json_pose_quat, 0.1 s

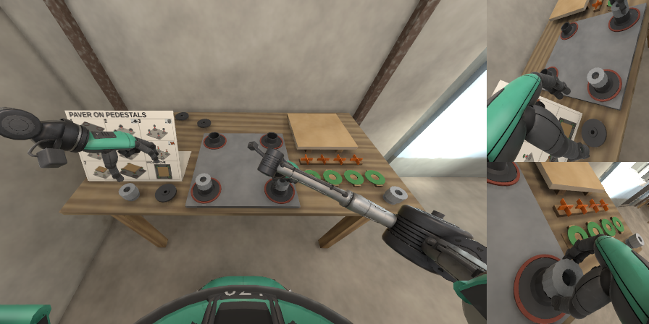R 467 -149 67, 1 0 -100, 58 -81 0, 50, tips 15 14 124, 24 78 125, 7 79 125, -10 43 56, -22 42 51. L 400 298 232, 0 0 -100, -71 70 0, 84, tips 15 2 124, 23 -96 126, 6 -96 125, -10 -40 66, -21 -39 59. Base. Head 0 45. Camera 107 0 586, 66 0 -75, 0 -100 0
{"right": {"position": [0.467, -0.149, 0.067], "rotation": [0.002, 0.952, 0.305, 0.003], "gripper": 0.050, "thumb": [0.015, 0.014, 0.124], "index": [0.024, 0.078, 0.125], "middle": [0.007, 0.079, 0.125], "ring": [-0.010, 0.043, 0.056], "little": [-0.022, 0.042, 0.051]}, "left": {"position": [0.400, 0.298, 0.232], "rotation": [0.000, -0.386, 0.922, -0.002], "gripper": 0.084, "thumb": [0.015, 0.002, 0.124], "index": [0.023, -0.096, 0.126], "middle": [0.006, -0.096, 0.125], "ring": [-0.010, -0.040, 0.066], "little": [-0.021, -0.039, 0.059]}, "base": [0.000, 0.000, 0.000], "head": [-0.001, 0.785]}

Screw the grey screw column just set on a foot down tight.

{"right": {"position": [0.466, -0.150, 0.062], "rotation": [0.000, 0.961, 0.277, -0.001], "gripper": 0.035, "thumb": [0.022, 0.048, 0.116], "index": [0.022, 0.061, 0.122], "middle": [0.006, 0.062, 0.120], "ring": [-0.010, 0.042, 0.056], "little": [-0.021, 0.041, 0.052]}, "left": {"position": [0.401, 0.298, 0.232], "thumb": [0.015, 0.003, 0.124], "middle": [0.006, -0.097, 0.125]}, "base": [0.000, 0.000, 0.001]}
